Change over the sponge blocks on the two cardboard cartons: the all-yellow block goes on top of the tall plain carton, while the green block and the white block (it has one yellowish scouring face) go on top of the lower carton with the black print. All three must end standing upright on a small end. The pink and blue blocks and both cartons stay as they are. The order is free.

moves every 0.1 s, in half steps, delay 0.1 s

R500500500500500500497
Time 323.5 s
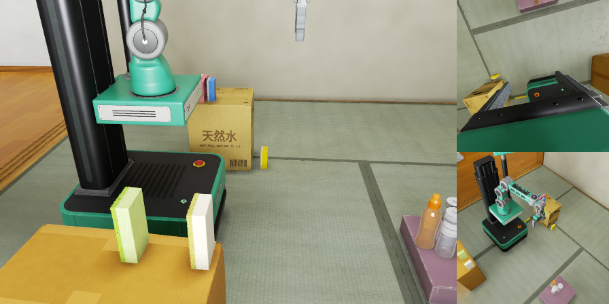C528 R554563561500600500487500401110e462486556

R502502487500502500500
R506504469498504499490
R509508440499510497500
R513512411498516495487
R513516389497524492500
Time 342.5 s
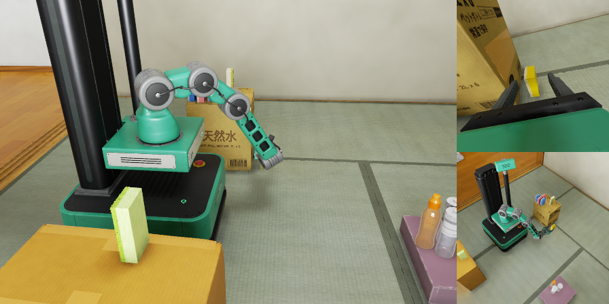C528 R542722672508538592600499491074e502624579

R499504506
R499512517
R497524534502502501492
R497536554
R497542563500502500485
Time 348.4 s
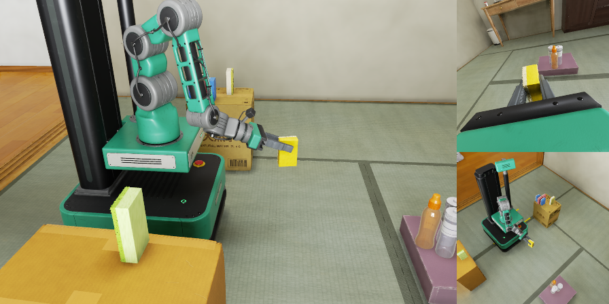C528 R550651543593537504504500400029e465542537

R473454365500544500500
R467454365500546500500e431454547
R459456368500546500500
R453452369498546499500
R447454369499546502500
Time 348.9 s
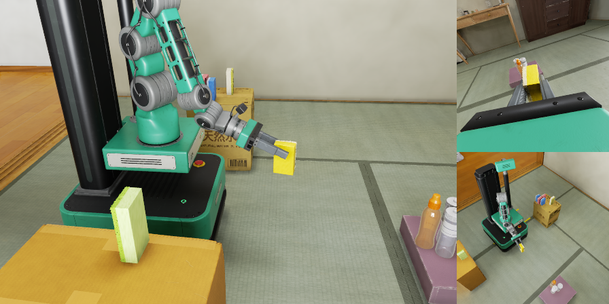C528 R542639510588537470467501406029e450531545

R444452370499544502500
R441452368499546502500
R439452372498546499500
R437450371498546499500
R437452371499544502500
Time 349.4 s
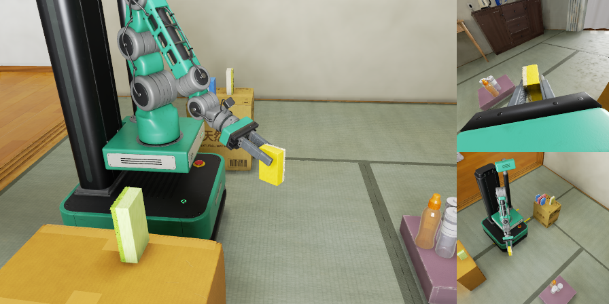C528 R527627478570537439434501425029e439526553

R438452373499544502500
R438452378500544500500
R437452380500544500500
R438450378500544500500
R438450378499542502500
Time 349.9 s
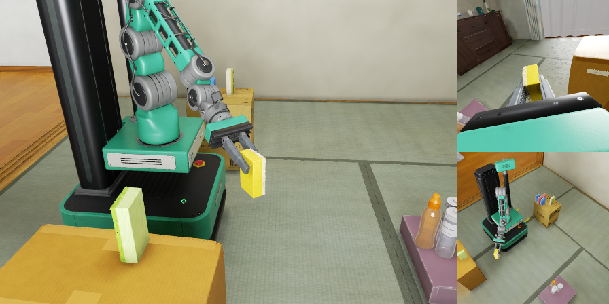C528 R512615446543538418412500453029e439525553

R438452382499540502500
R437454381498540499500
R437456381498542499500
R437464381500540500500
R437470380500540500500
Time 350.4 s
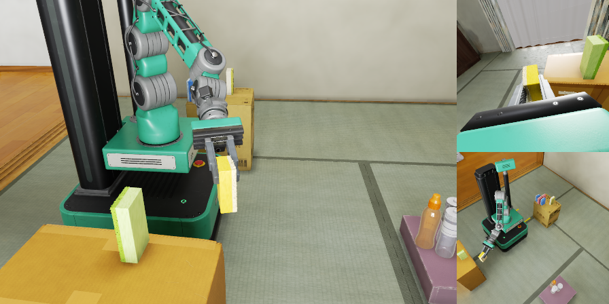C528 R496604416513538408401500486029e447526543

R437478380500538500500
R441486386497534501500
R449498403497524501500
R461512424498516499500
R475530450
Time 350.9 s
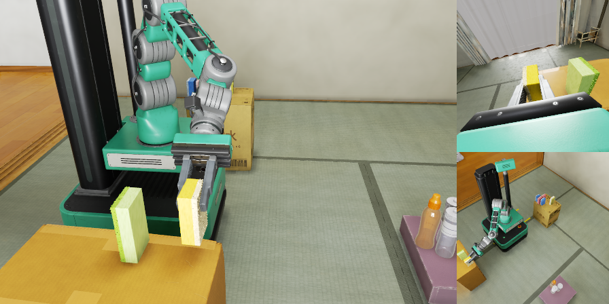C528 R481601387488538408401500513029e457533525

R489548473
R495548487
R500536496
R500518500
hold
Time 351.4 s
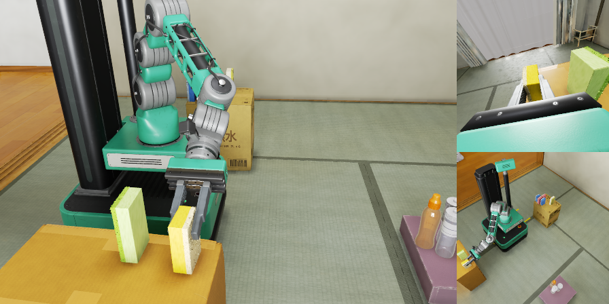C528 R478611382486537408401500515029e460538516

R500502500
hold
R500502500502500501521
hold
R500500500500500500500
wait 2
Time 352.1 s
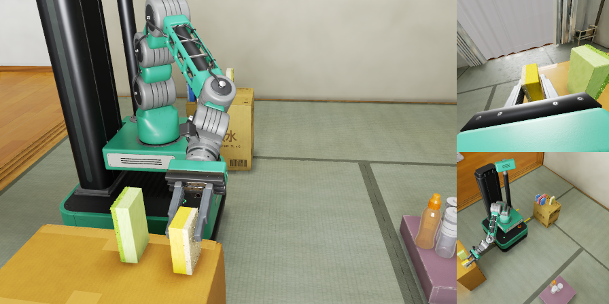C528 R478611382486538408401500515043e460539516

hold
R500496500
R500482500
R500462500500500500505
R500438500
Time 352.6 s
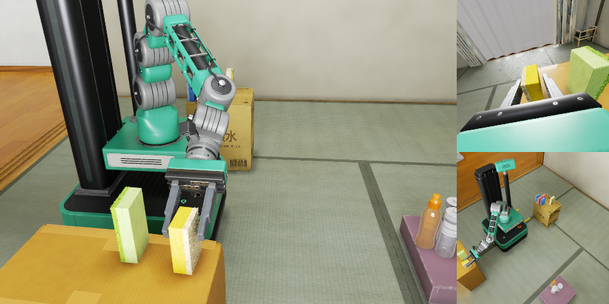C528 R478610382486537408401500515050e460538517

R496420503502500501508
R483418512510500498500
R467432522520500496515
R457454530534500494500
R454474536548500492507
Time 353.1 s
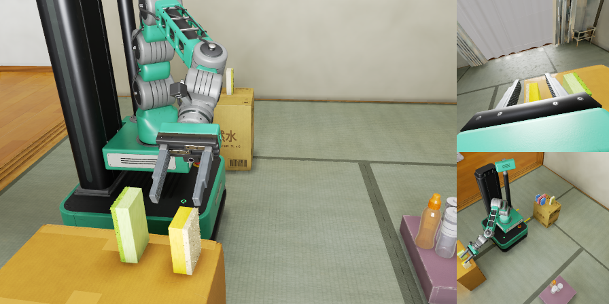C528 R475592385486543411401500515065e454532525

R453484539555500491500
R454492540557500492500
R450496545553500492500
R445500547547500494500
R451500539530500497500
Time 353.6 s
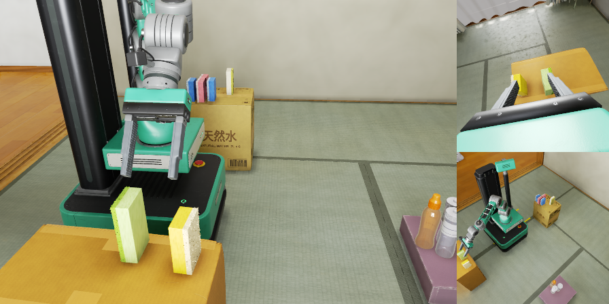C528 R463587395491578439401500515072e447529526

R461504526516500499500
R480500515
hold
hold
hold
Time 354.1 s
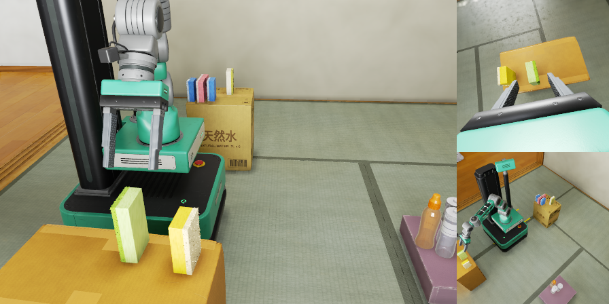C528 R455587401492586450401500515072e444528526

R498516490
R497536479500500500492
R495564464
R492576456500502500485
R491582454
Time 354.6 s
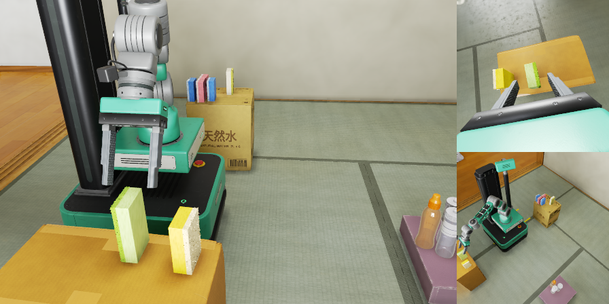C528 R454596396492587451401500515072e445530522

R495570460498500499486
R497552470
R496536480
R498516490
hold
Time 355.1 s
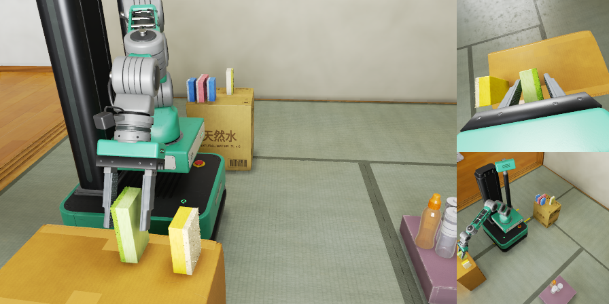C528 R453611388492587451401500516055e446536512

hold
R500500500500500500471
hold
hold
hold
hold
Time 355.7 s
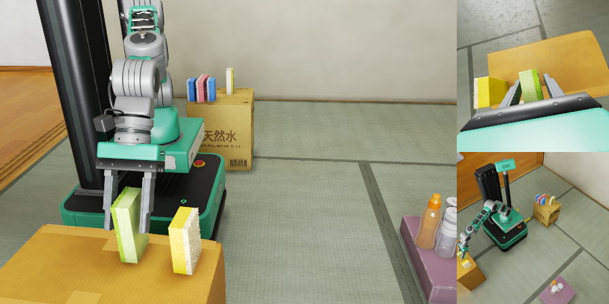C528 R453611387492586450401500516049e446537512

hold
hold
hold
R499498502
R499488506
R501476512
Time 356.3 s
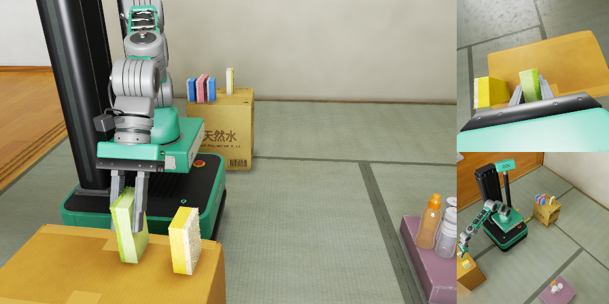C528 R453611388492586450401500516028e446536512

R505460518
R505454522
R503456521
R502472514
R501484507
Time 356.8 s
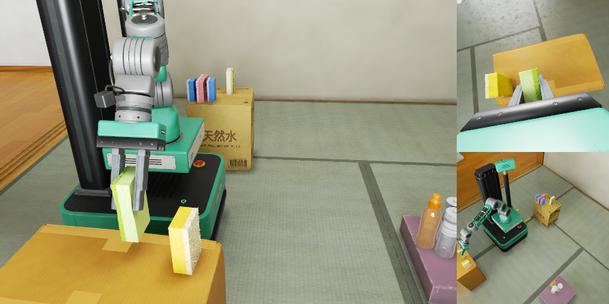C528 R453602392492586450401500516028e445533517

hold
hold
hold
R512502517500496500500
R528504535500492500500
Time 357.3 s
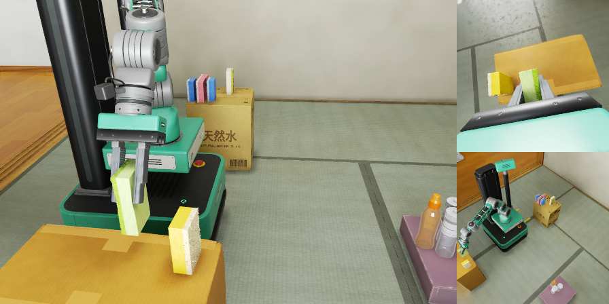C528 R454600393492586450401500515028e445533518

R545504559500486500500
R561510577502480501500
R574508595500474500500
R579512604501468498500
R580512607503466499500
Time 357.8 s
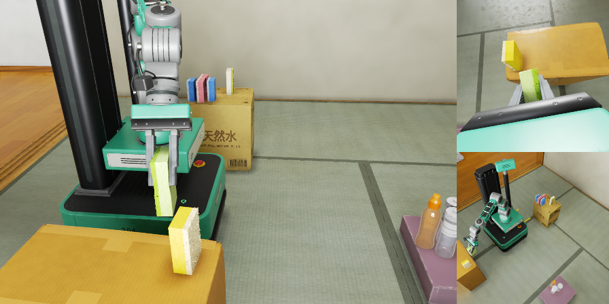C528 R468602412501586449400500498028e444527532

R584514608503464499500
R586512607503464499500
R584512608503464499500
R584514608502462501500
R584514608502460501500
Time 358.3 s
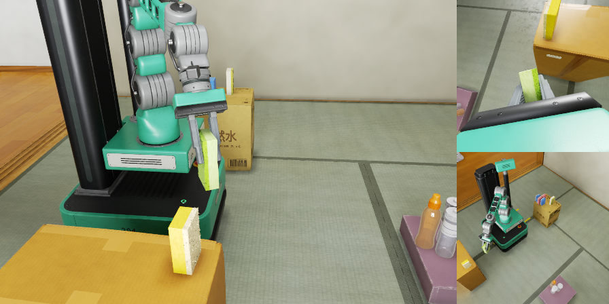C528 R490605440516586452406500467028e439524552

R584514608503460499500
R583512610503460499500
R585512611503460499500
R583512610503460499500
R584514613503460499500
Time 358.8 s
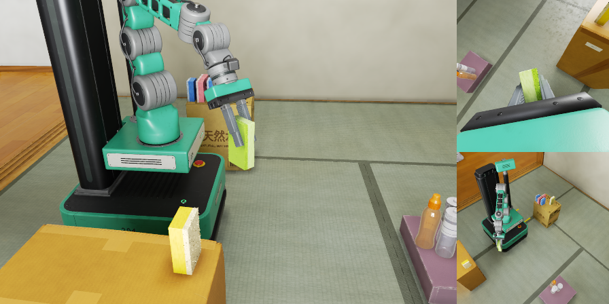C528 R511609468531586461423499437028e431524562

R582512612503460499500
R578514615502458501500
R576512616500458500500
R571514620501458498500
R566512622503458499500
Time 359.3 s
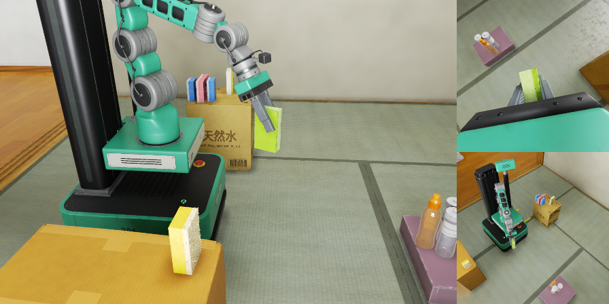C528 R531612498543586474450499414028e427525562

R559512628503458499500
R553512631503458499500
R542512631503458499500
R534512633502458501500
R525514638502456501500
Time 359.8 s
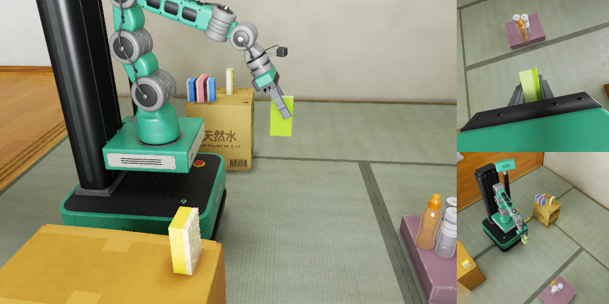C528 R544615531549587492484500401028e426525558

R516512638501458498500
R506512636501458498500
R498512639503458499500
R491514640502458501500
R483514638502458501500
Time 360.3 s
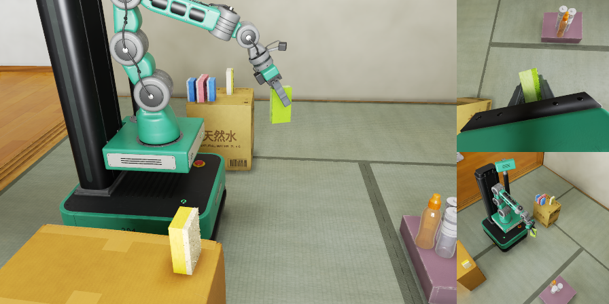C528 R547619566549587510521499402028e427525555

R477512637502458501500
R471512637502458501500
R467512635503458499500
R465512634503460499500
R463512633502460501500
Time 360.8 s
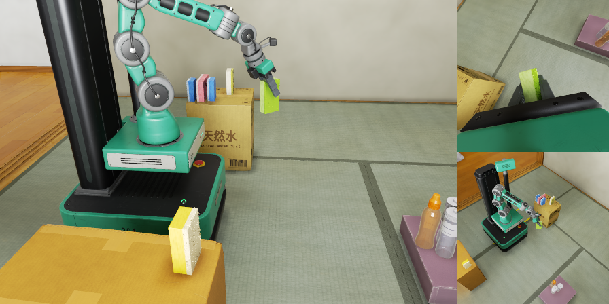C528 R539622601542587527554499416028e431525553

R462512632502460501500
R462512632502460501500
R462512632502460501500
R462512632502462501500
R462512632503462499500
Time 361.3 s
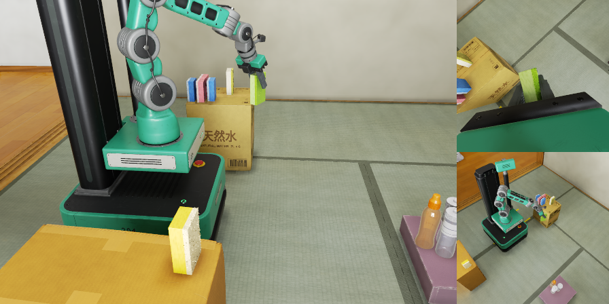C528 R529626635530587539580500439028e441525557

R461512634503462499500
R463514631502462501500
R461514630502464501500
R460514631502464501500
R461512630503466499500
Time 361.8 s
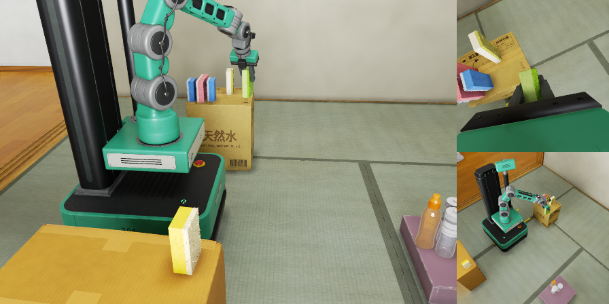C528 R519629669516587547595500468028e454529572

R464514627503470499500
R469520612503478499500
R474530587502486501500
R484544557
R494556532
